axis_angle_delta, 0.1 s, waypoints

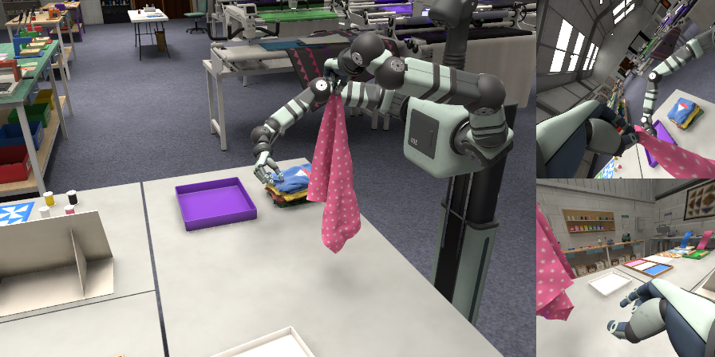R 597 -63 259, -41 70 -58, 84 54 6, 15, tips 13 20 104, 13 59 106, 5 36 62, -9 33 56. L 495 117 584, 3 -38 -92, -5 92 -39, 0, tips 14 -33 104, 15 -44 104, 6 -38 53, -8 -36 47. Base. Camera 989 1164 893, -26 -86 -44, -95 30 -3

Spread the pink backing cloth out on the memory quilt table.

right position: 0.5 1.2 0.2; rotation: 0.63 0.74 0.23 6.3; thumb: 0.0 0.0 0.0; index: 0.0 0.1 0.0; middle: 0.0 0.0 0.0; ring: 0.0 0.0 0.0
left position: -1.3 0.1 -0.1; rotation: 0.03 0.03 -1.00 9.8; thumb: 0.0 -1.2 -0.5; index: 0.1 0.9 -0.4; ring: 0.0 0.1 0.1
base: 0.0 0.0 0.0
